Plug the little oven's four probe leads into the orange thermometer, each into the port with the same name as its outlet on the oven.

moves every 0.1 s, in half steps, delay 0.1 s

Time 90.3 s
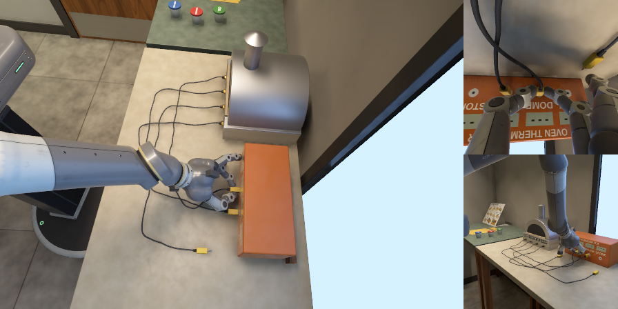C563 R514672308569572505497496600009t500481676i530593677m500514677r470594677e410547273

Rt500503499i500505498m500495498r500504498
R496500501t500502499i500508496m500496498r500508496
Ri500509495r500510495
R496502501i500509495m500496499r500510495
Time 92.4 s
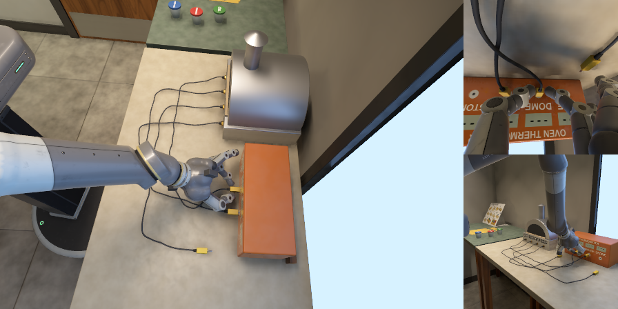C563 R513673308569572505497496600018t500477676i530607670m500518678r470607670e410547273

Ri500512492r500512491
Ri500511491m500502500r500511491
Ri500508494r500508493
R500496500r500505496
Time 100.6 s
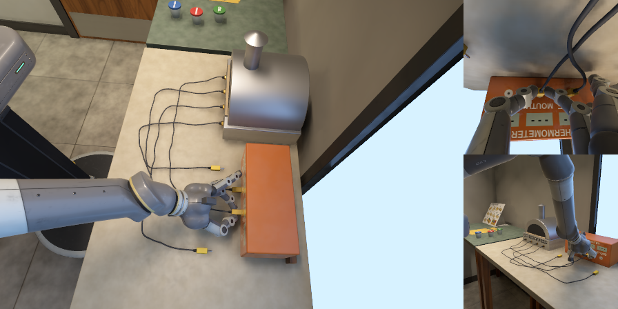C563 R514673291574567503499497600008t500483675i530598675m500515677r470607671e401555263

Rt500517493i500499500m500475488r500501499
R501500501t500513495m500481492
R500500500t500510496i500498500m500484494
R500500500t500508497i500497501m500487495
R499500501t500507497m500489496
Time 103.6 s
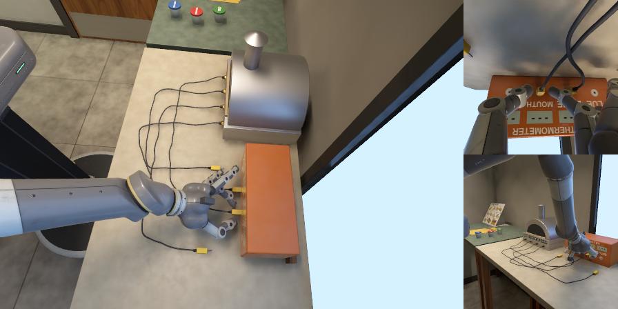C563 R514672291574567503499497600029t500473676i530623658m500525679r470620661e399555263

R491472502r500503497
R491476505500500503500
R490486507498500504500r500503497
R486496518500500506500
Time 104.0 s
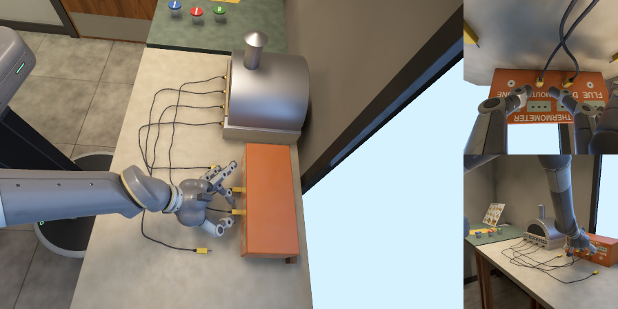C563 R512666291573568503499497600029t500473676i530624657m500525679r470621660e398548265

R483496526501500507500
R480496534500500508500e516468523
R481498544500500508500
R481498547500500508500
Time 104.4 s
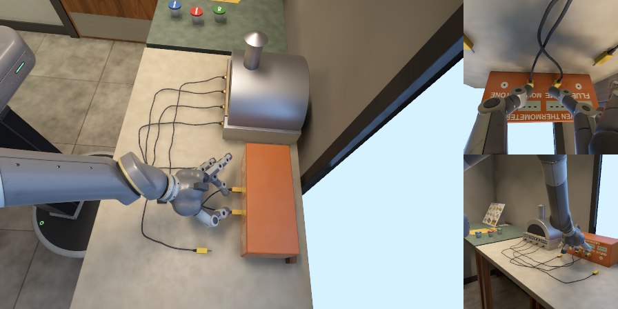C563 R508666298570572503499497600029t500473676i530624657m500525679r470622659e400542269

R480500550498500510500
R481500547498500510500
R482500546
R482502546500498506500e516484526
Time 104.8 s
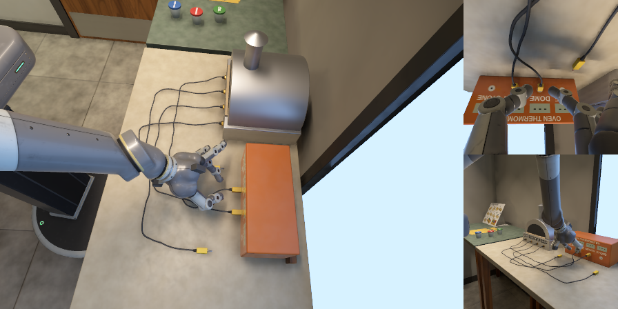C563 R503666309565576502499498600029t500473676i530624657m500525679r470622659e406535277

R482504543500500508500
R484506544
R488510543500500506500
R491512538500498506500
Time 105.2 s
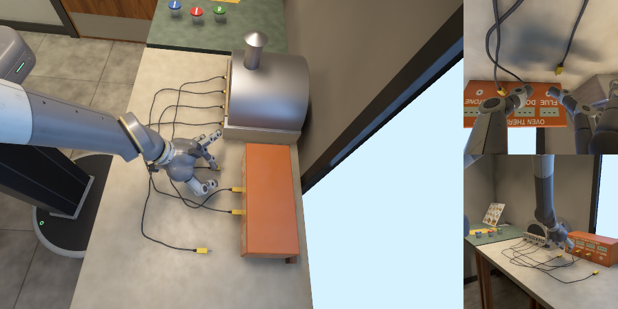C563 R499667319562578502499498600029t500473676i530624657m500525679r470622659e410532283

R495514537500498506500e524500527
R498518534500500506500
R500518530
R502520523e522518507
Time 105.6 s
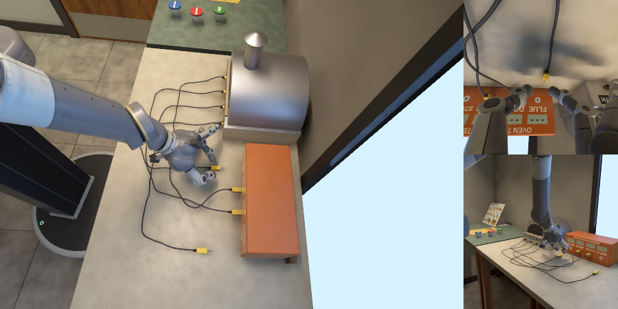C563 R498670326559581502499498600029t500473676i530624657m500525679r470622659e415532289

R502526514
R502528509
R503524503e509526492
R500516500
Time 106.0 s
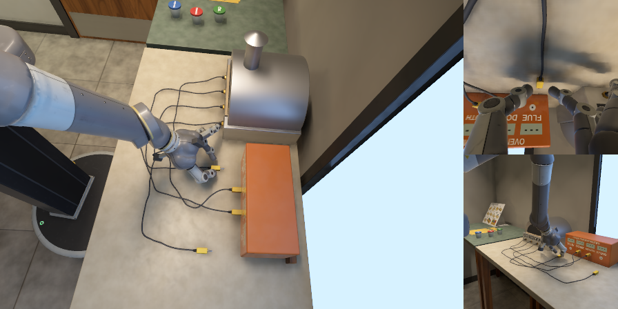C563 R499676329559581502499498600029t500473676i530624657m500525679r470622659e420536290

R499506499
hold
hold
hold
hold
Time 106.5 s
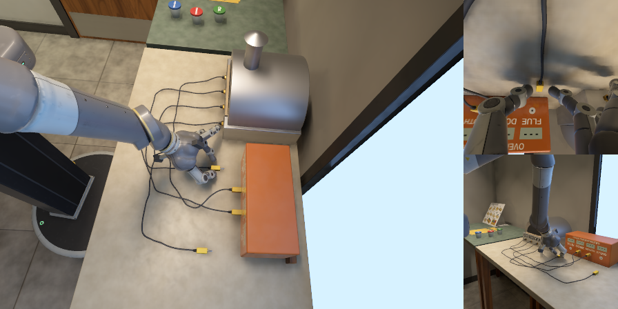C563 R499678329559581502499498600029t500473676i530624657m500525679r470622659e420539289

R500504500
R501508499
R501510499
R501508499
hold
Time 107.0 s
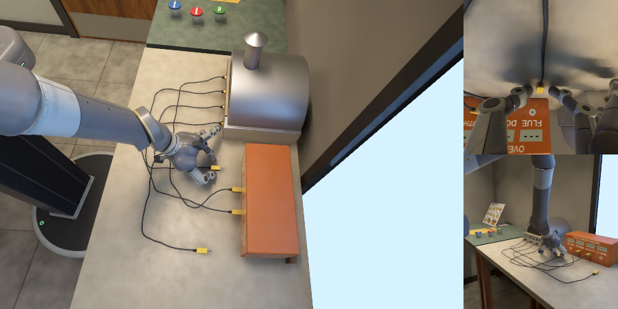C563 R499679329559581502499498600029t500473676i530624657m500525679r470622659e421540289

Rt500499500
R500506500501500501500
hold
R499506501t500503501m500495500r500503497
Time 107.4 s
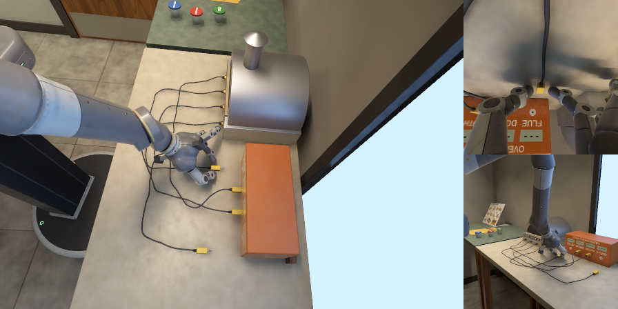C563 R499679329559581502499499600028t500474675i530624657m500525679r470622659e421540289

Rt500504501m500494500
Rm500494499
Rt500505500m500494500r500503497
Rt500506500
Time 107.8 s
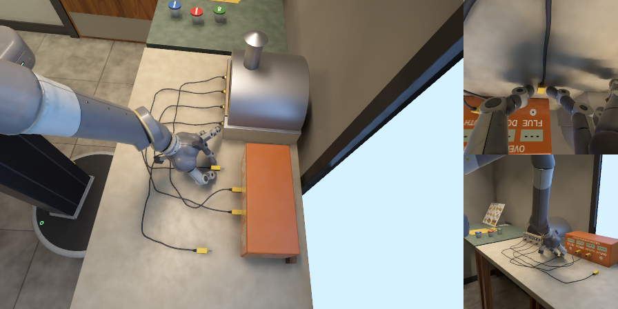C563 R499679328559581501499499600021t500475676i530624657m500520678r470622660e421540289

Rm500497500
Rt500504499m500497499r500503497
Rt500507498i500496504m500492497r500500499
Ri500493506m500492497r500497503
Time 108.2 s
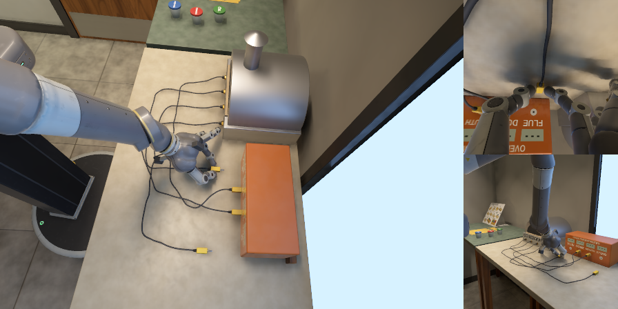C563 R499679328559581501499500600015t500478677i530624657m500516678r470621660e421540289

Rt500506498i500493506r500495504
Ri500492506r500496503
Ri500492506r500495503
Ri500492506r500495503
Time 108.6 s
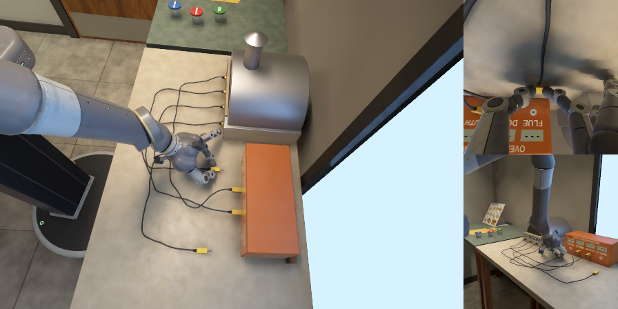C563 R499679328559581501499499600010t500479676i530617663m500513677r470615665e421540289

Ri500492505r500494504
Ri500492505r500492505
hold
Ri500492505
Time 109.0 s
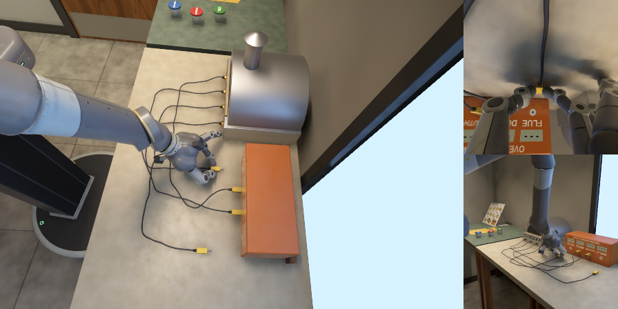C563 R499679329559581502499499600010t500479676i530610668m500513677r470608670e421540289

Rr500497502
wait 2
R499504501
R500500503
R501496501
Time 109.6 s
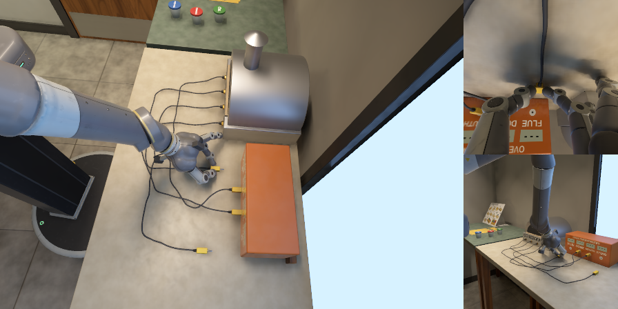C563 R499679329559581503499498600010t500479676i530608670m500513677r470602673e421540289

R501492501
R500490500
R500488500i500498501m500496499r500501499e497490503
R501488501t500503499i500501499m500498499r500503498
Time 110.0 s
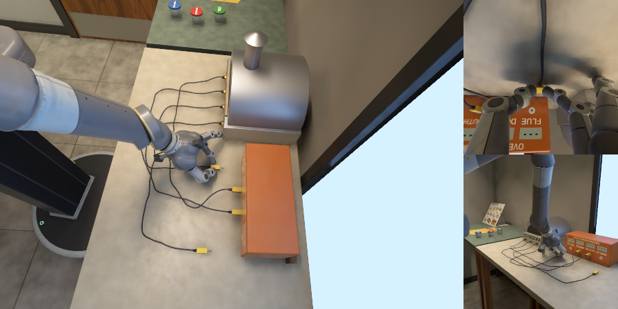C563 R499677329559581502499498600010t500480676i530603673m500513677r470602673e421538290

R500488500i500504497r500504497
R500488500i500506496m500497499r500505497
R499490499i500505497r500504497
R499492499
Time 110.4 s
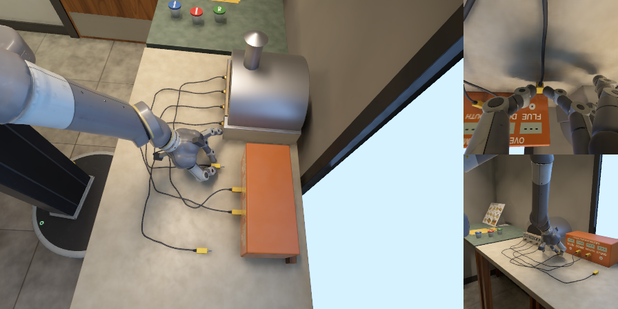C563 R499674329559581502499498600011t500480676i530606671m500514677r470606671e420535290

R500492497i500503499r500503498
hold
hold
Ri500501499
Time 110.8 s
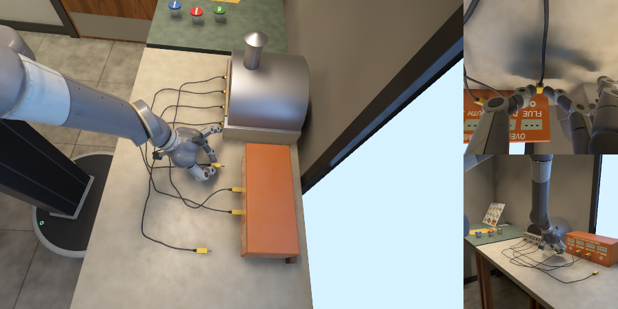C563 R499673329559581502499498600011t500480676i530611668m500514678r470610668e419534291

Ri500503498
hold
Ri500501499
Ri500502498
hold
R499498499i500499501
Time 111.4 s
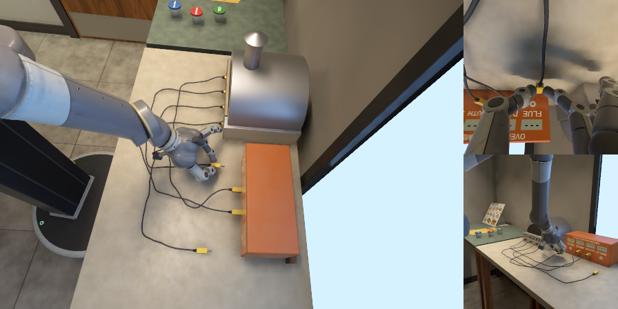C563 R499673329559581502499498600011t500480676i530613666m500514678r470610668e419534291

R496494490500502500500i500496502
R491492481500504500500
R490490477501504501500e481494485
R490490474503506500500
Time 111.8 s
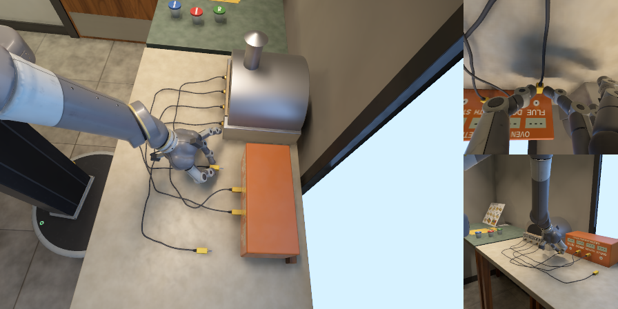C563 R498672326558581501501498600011t500480676i530610668m500514678r470610668e418533290

R490490471503506500500
R490492468503506500500
R490494466500506500500
R491496463500506500500
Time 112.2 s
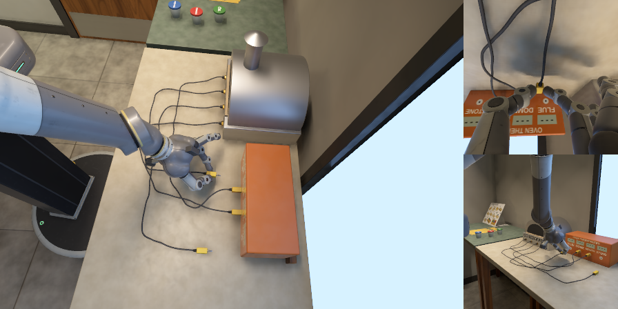C563 R496670320558581500505496600011t500480676i530610668m500514678r470610668e413531286

R492498459503506500500
R494498457503506500500
R491498454501506499500
R491496454501506499500e474500477
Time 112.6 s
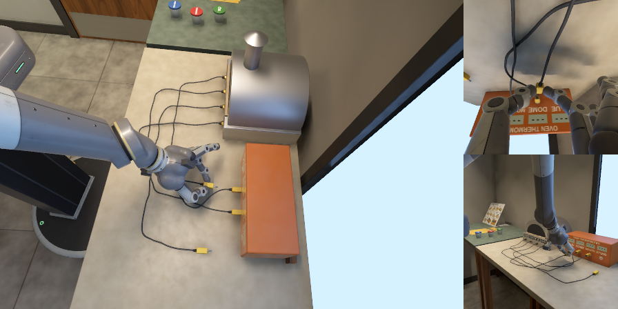C563 R494669310558581498510495599011t500480676i530610668m500514678r470610668e409530283

R491498454501506501500
R491500451501506501500e477502480
R493502450501506499500
R491502449501506499500
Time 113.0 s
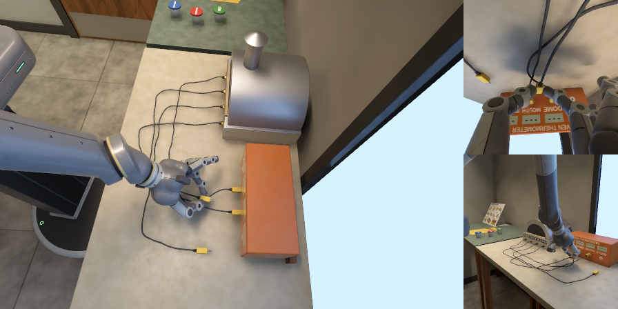C563 R492669300558581496515494599011t500480676i530610668m500514678r470610668e403530279

R491502449501506501500
R494500449501504501500
R497498452500504500500
R495498450501504499500
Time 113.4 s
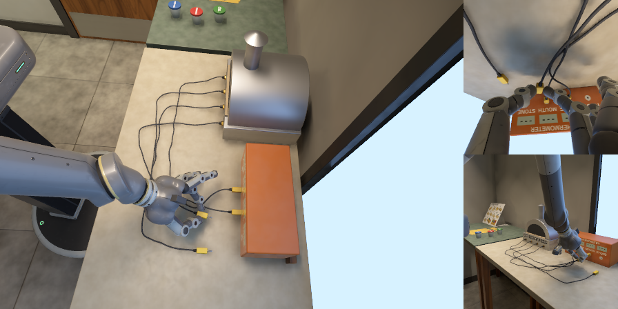C563 R491669288558581495518493598011t500480676i530610668m500514678r470610668e399531275

R498496453501504499500t500502499m500495498
R499496455500504500500
R501500459
R502504460500504500500
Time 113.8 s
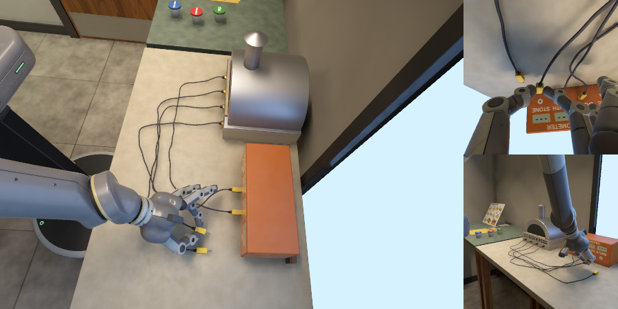C563 R490668278558581494521492597011t500480676i530610668m500514677r470610668e395532272

R501504462
R502506463
R503510468
R506516473
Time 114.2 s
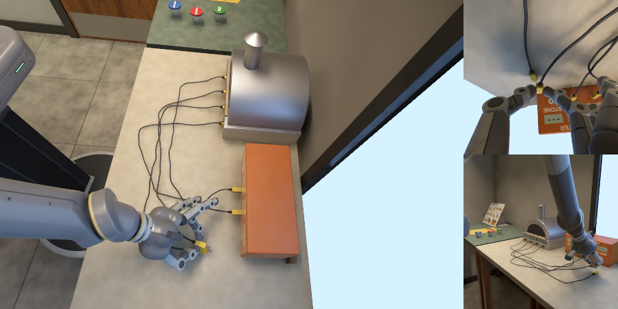C563 R491670270558581493523492597011t500480676i530610668m500514677r470610668e394534270

R502518485
R502518496e498522486
R500512500
Rt500502500m500499500
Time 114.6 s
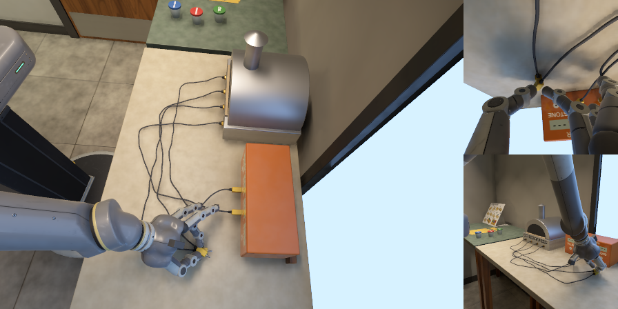C563 R492674267558581493523492597007t500481675i530610668m500511676r470610668e394538267

hold
hold
Rt500502500m500499500
hold
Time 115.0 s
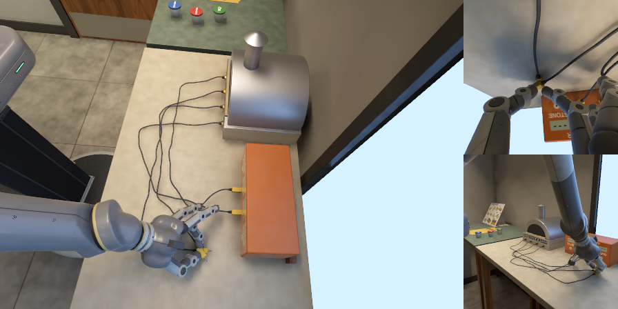C563 R492674267558581493523492597006t500482675i530610668m500512677r470610668e393539266

Rm500498500
hold
Ri500501500m500499500r500501499
R500494500t500498500i500504498m500503500r500504497
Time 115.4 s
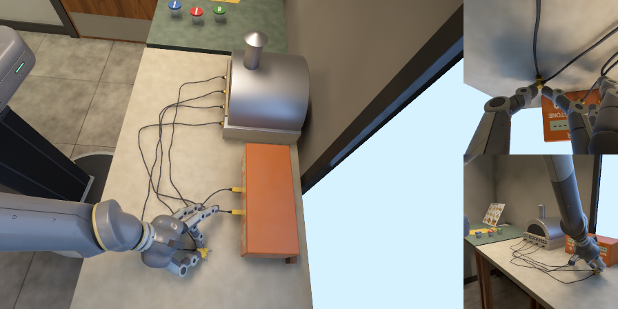C563 R492674267558581493523492597005t500483675i530610667m500511677r470610668e393539267

R501486499t500493500i500509494m500509500r500510493
R500486500501504499500t500490501i500512490m500514501r500512491
R500492500500508497500t500491501i500510492r500510492
R501496501497514497500r500506495
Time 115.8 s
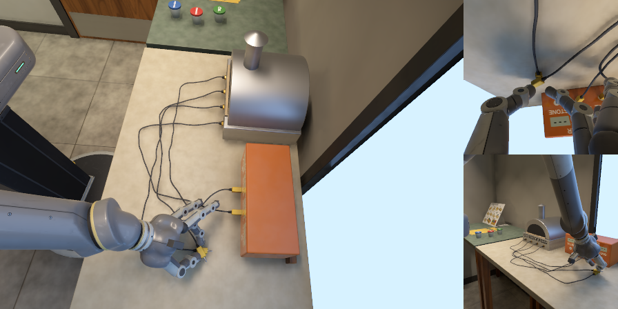C563 R492672267558581492525491597021t500476676i530620660m500521678r470620661e393537267

R501496504496518496500t500497500
R501498504496520496500
R498500504496520496500
R500500503495520494500
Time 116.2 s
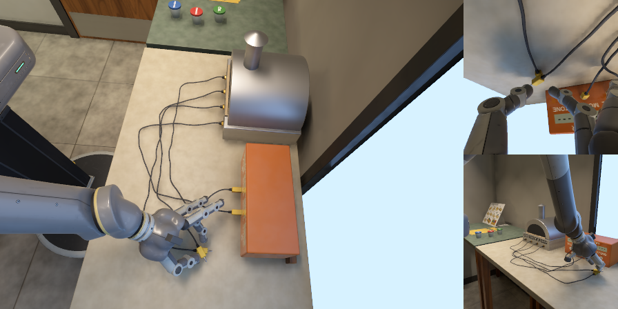C563 R492671267559579482538493592029t500473676i530625657m500525678r470625657e394536268

R501500504495522494500
R500500503495522494500
R498500504494522497500
R501502504494520497500e521510508
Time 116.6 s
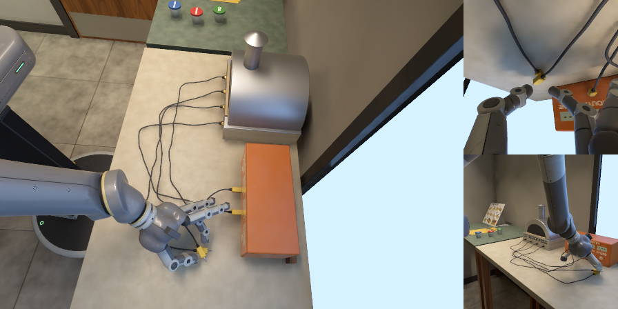C563 R492671267558576470552494585030t500472676i530625657m500525678r470625657e398537270

R503504503496520496500
R501504501496518496500
R501504501496516496500
R500504503496514496500
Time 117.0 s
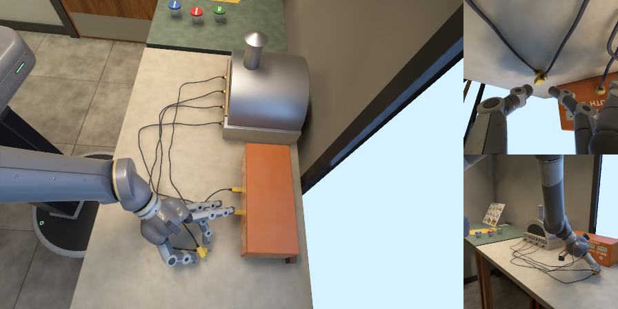C563 R492672268556573460564494577030t500472676i530625657m500525678r470625657e402540271

R500504503497510497500
R500502500497506500500
hold
R501500501500500500500
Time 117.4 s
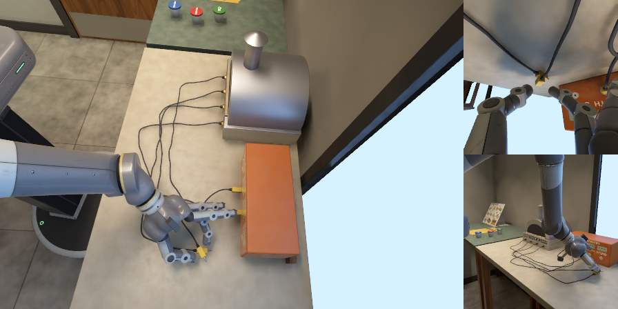C563 R492672268554571454569495573030t500472676i530625657m500525678r470625657e405542273

hold
hold
R500504500500502500500
R500508500499502501500
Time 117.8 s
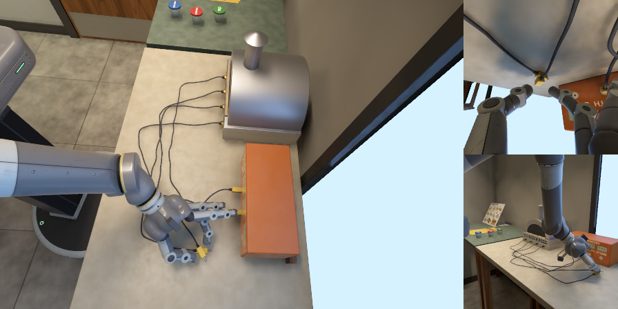C563 R492672268554571455569494572030t500472676i530625657m500525678r470625657e405542273

R503512500499502501500
R503512500499504501500
R501512499499504501500
R501512501499504501500e510514499
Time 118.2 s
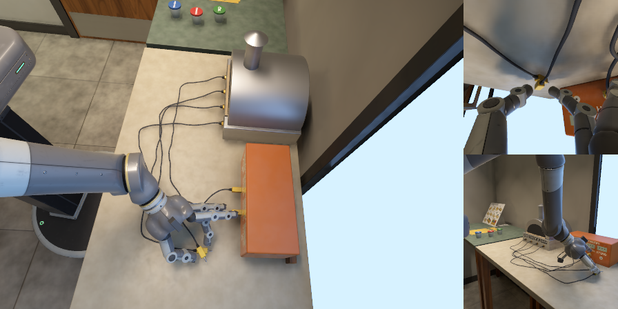C563 R493675268552571453570496571030t500472676i530625657m500525678r470625657e408543273

R501512501499504501500
R500512500499504501500
hold
hold
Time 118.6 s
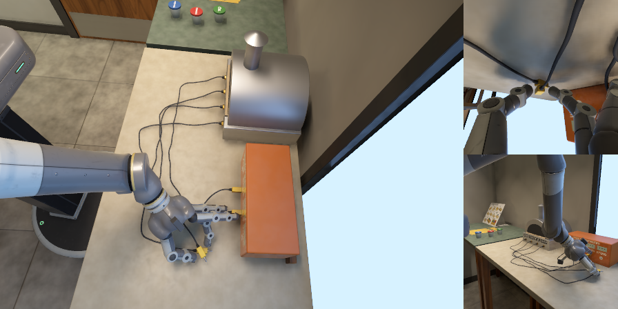C563 R493678268550571451572497569030t500472676i530625657m500525678r470625657e410546274

hold
hold
hold
R501500499t500505500m500494500
hold
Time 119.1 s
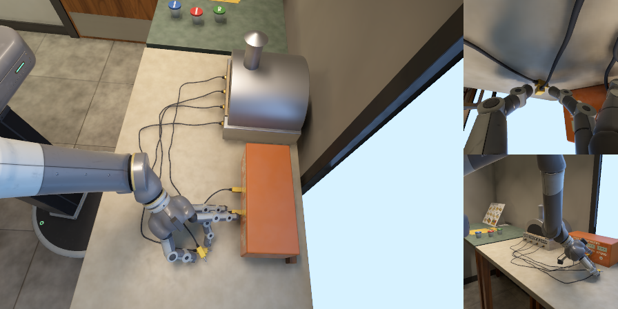C563 R493677268550571451572497569030t500472676i530625657m500525678r470625657e410546274

Rt500505500
Rt500505500m500494500
Rt500505500
Rt500501500m500498499
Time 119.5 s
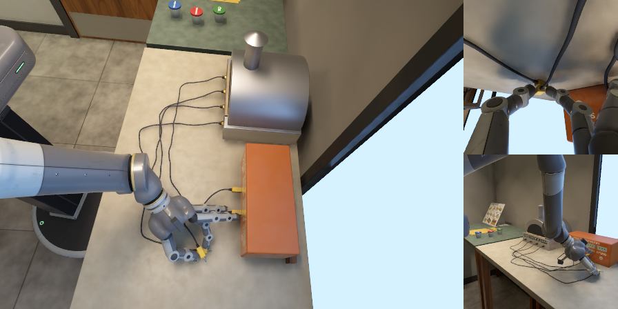C563 R493678268550571451572497569017t500478676i530625657m500518679r470625657e410546274

Rt500504499i500498502m500493498r500498502
Rt500504499i500494505r500494505
Ri500493506r500493506
Ri500494505r500494505
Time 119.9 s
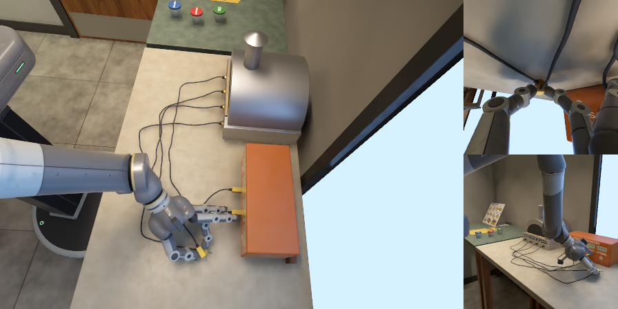C563 R493677268550571451572497569012t500480676i530622660m500515678r470621660e410546274

Rt500504499i500493505m500495498r500493505
R500498500t500505498i500493506m500493497r500493505
R501494499t500506498i500492506m500492497r500493505
R500490497i500492506r500492505
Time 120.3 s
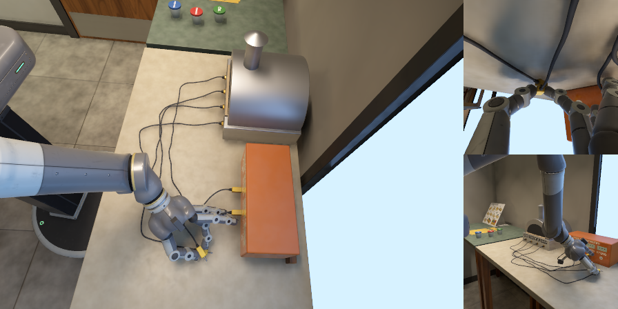C563 R493677268550571451572497569011t500480676i530616664m500515678r470613666e410546274

R499486499r500492505
R499484499500498500500i500494504r500492505
R499484501500496500500i500495503r500493504
R499482501500492500500t500506498i500495503m500491497r500494503
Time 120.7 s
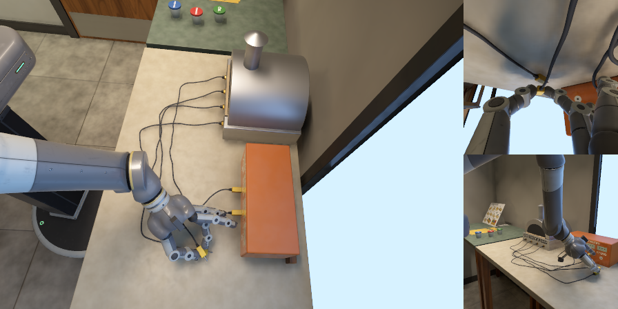C563 R493674268551571451572497570011t500481676i530610669m500515678r470604672e409543274

R497482500500490500500i500495503m500492497e478488490
R497484500501492499500i500494503m500491497r500496502
R499486501501492499500t500507498i500494503m500490497r500496502
R500490500501494499500i500494503
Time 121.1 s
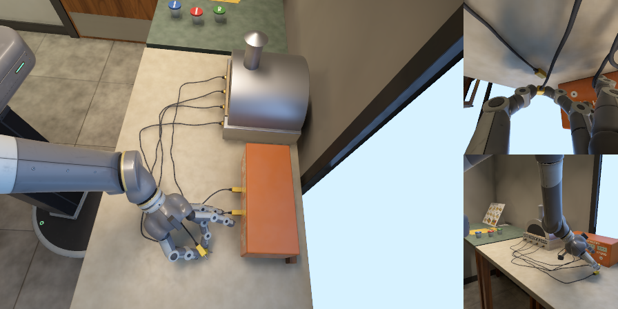C563 R493671268554571454567497574011t500481676i530605672m500515678r470598675e406540273

R500494500i500494503r500497501
Rt500506498i500494503m500492497
R499498501500498500500t500505498m500493497r500501500
Rt500504499i500499500m500494498r500505498
